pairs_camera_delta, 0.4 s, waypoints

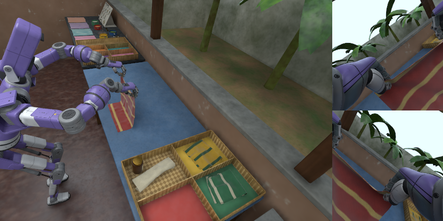R -220 -105 1216, 21 56 80, 78 -59 21, 0, tips 15 40 123, 22 54 126, 5 53 124, -13 48 122. L -331 -266 1379, 27 66 70, -93 36 2, 0, tips 15 -43 122, 21 -56 125, 4 -55 124, -13 -51 122. Base. Camera 1025, 11 -74 -66

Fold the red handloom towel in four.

R: position x=+28 y=+20 z=+37 rotation rx=-0.6 ry=-0.7 rz=+0.7 thumb thumb_x=+2 thumb_y=+14 thumb_z=-5 index index_x=-2 index_y=-12 index_z=-5 middle middle_x=+0 middle_y=-3 middle_z=-1 ring ring_x=+0 ring_y=+0 ring_z=+0 | L: position x=+27 y=+20 z=+38 rotation rx=-0.2 ry=-0.8 rz=+0.8 thumb thumb_x=+2 thumb_y=-10 thumb_z=-5 index index_x=+0 index_y=+9 index_z=-3 middle middle_x=-1 middle_y=+3 middle_z=-1 ring ring_x=+0 ring_y=+0 ring_z=+0 | base forward=+0 left=+0 turn_left=+0.0
